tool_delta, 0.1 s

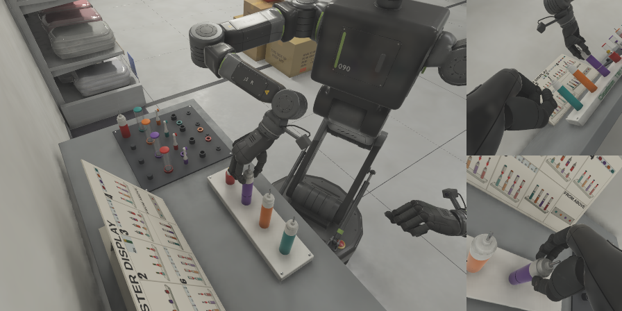R 52 606 513, 0 100 -1, -92 0 -39, 22, tips 15 27 124, 24 64 125, 6 64 125, -10 43 56, -22 42 50. L 387 624 371, -79 61 -10, 62 77 -15, 0, tips 35 -65 102, 21 -42 64, 6 -40 64, -10 -38 59, -22 -37 55. Base. Camera 741, 1 72 70, 100 -2 0

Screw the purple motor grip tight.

R501500499500499534485t502515496i499494498m500493497r500499500l500500500 L500500500t500500499m500500500r500500500l500500500 B500500500
